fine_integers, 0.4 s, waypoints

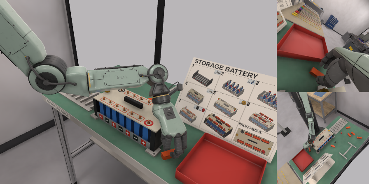R 501 -392 911, 0 0 -100, -39 -92 0, 36, tips 19 28 149, 31 83 150, 8 84 150, -13 48 80. Base. Camera 70 -658 1414, 61 62 -49, 72 -69 2
50132,-39232,91108,30773,-6321,-42,3601,1947,2829,14883,3059,8300,15034,826,8380,14959,-1334,4810,7995,0,0,0

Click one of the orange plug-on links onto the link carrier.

50295,-39072,88141,30739,-6447,88,2412,1967,3807,14683,3058,7684,14934,825,7956,14857,-1334,4910,7795,-1,0,2
